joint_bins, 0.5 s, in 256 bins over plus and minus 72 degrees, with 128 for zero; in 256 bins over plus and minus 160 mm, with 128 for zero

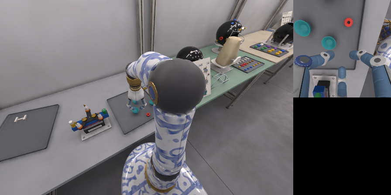R joints 9 3 0 120 0 58 -162, 400 -48 134, 0 1 -100, -90 44 1, 36, tips 0 -26 146, 22 13 147, -22 13 147. Torso joints 513. Base. Head -30 47. Camera 9 111 657, 59 -34 -73, -50 -87 0

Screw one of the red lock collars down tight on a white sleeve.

138 139 119 138 130 108 120 64 128 128 128 128 128 128 128 128 128 128 128 128 128 128 128
